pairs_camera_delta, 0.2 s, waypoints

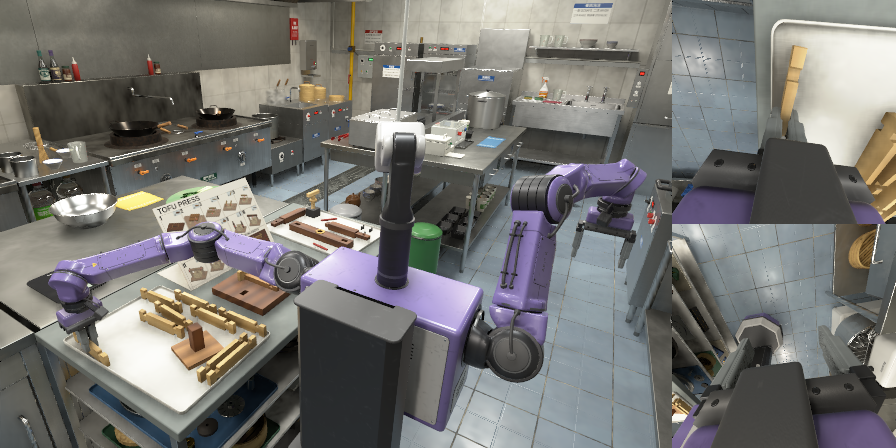R 670 83 1071, -2 91 42, 85 23 -47, 94. L -661 322 1121, -2 91 42, 60 -32 73, 11. Base. Camera 805, 2 -91 -42

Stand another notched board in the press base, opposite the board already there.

R: position x=+0 y=+0 z=+0 | L: position x=+0 y=-3 z=-1 grip=-11 | base forward=+0 left=+0 turn_left=+0.0
